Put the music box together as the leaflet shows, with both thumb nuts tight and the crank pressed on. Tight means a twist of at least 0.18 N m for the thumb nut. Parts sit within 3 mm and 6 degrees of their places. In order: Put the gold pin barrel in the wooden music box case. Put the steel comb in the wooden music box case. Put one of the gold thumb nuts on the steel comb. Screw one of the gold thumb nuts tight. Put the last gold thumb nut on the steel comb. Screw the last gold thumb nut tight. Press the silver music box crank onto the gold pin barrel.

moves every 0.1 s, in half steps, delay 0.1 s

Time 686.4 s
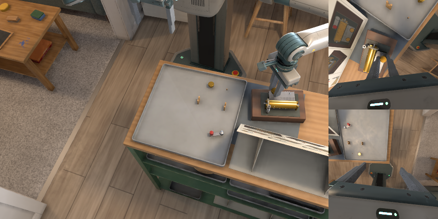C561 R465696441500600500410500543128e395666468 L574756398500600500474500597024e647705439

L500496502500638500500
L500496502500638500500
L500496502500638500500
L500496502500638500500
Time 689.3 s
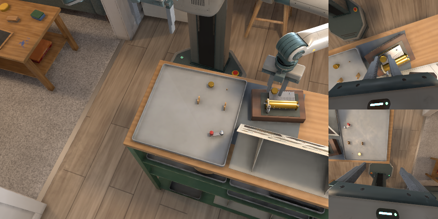C561 R465696441500600500410500543128e395666468 L574756398500600501591501459034e647705440

L498498504500364500500
L500498504500364500500
L500498502500362498500
L500496502500362498500
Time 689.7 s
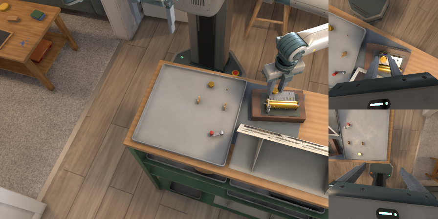C561 R465696441500600500410500543128e395666468 L574756398499600500595501532034e647705440

L498498502500362498500
L498498502500362500500
L500498502500362500500
L500498502500364500500
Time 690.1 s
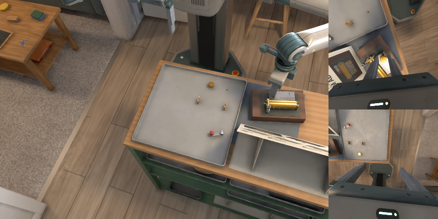C561 R465696441500600500410500543128e395666468 L574756398500600500547500588034e647705439

L500496502500364500500
L500498502500364500500
L498498504500362500500
L498498504500362498500
